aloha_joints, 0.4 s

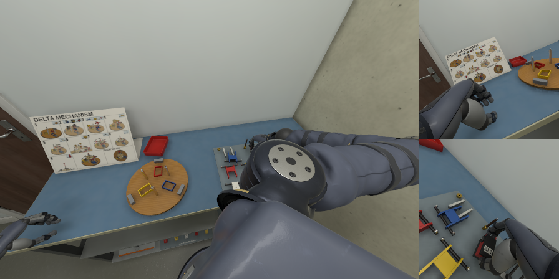R joints 93 138 -126 110 60 -23 21, 167 -619 66, 0 0 -100, 85 -53 -1, 45, tips 15 17 124, 24 77 125, 7 77 125, -9 40 58, -21 40 52. L joints 35 31 -30 73 90 -56 -39, 612 143 101, -1 -47 -88, -68 65 -34, 20, tips 15 -30 124, 21 -64 126, 4 -64 125, -12 -65 122, -27 -67 110. Torso joints 800. Base. Head -55 46. Camera 96 -67 663, 40 -57 -72, -82 -57 0
[0.619, 0.533, -0.532, 1.280, 1.566, -0.980, -0.674, 0.21, 0.015, -0.030, 0.124, 0.021, -0.064, 0.126, 0.004, -0.064, 0.125, -0.012, -0.065, 0.122, -0.027, -0.067, 0.110, 1.624, 2.409, -2.205, 1.926, 1.039, -0.408, 0.372, 0.46, 0.015, 0.017, 0.124, 0.024, 0.077, 0.125, 0.007, 0.077, 0.125, -0.009, 0.040, 0.058, -0.021, 0.040, 0.052, 0.800, 0.000, 0.000, 0.000, -0.968, 0.798]

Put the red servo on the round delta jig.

[0.619, 0.533, -0.532, 1.282, 1.565, -0.980, -0.672, 0.20, 0.015, -0.030, 0.124, 0.021, -0.064, 0.126, 0.004, -0.064, 0.125, -0.012, -0.065, 0.122, -0.027, -0.068, 0.110, 1.687, 2.356, -2.160, 2.202, 0.697, -0.712, 0.831, 0.31, 0.017, 0.039, 0.119, 0.023, 0.065, 0.123, 0.006, 0.065, 0.122, -0.010, 0.041, 0.057, -0.021, 0.040, 0.051, 0.799, 0.000, 0.000, 0.000, -0.967, 0.798]
